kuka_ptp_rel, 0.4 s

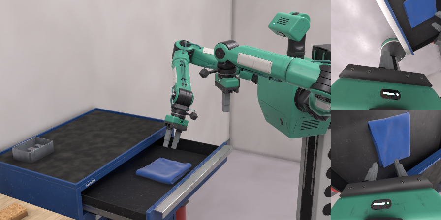R joints 107 24 -114 105 79 -52 -38, 612 -10 942, 36 26 -90, 73 52 44, 50. L joints 135 52 -108 113 -59 97 -121, 470 252 1175, 0 0 -100, 0 -100 0, 0. Torso joints 594. Camera 1049 1663 1702, -23 -92 -33, -97 25 -3

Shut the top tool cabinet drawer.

R: PTP_REL {A1 7.53, A2 4.87, A3 3.64, A4 1.82, A5 18.27, A6 -11.82, A7 -10.37}
L: PTP_REL {A1 -0.07, A2 -0.02, A3 -0.03, A4 0.01, A5 -0.05, A6 -0.06, A7 0.00}
L: GRIP(0.3)
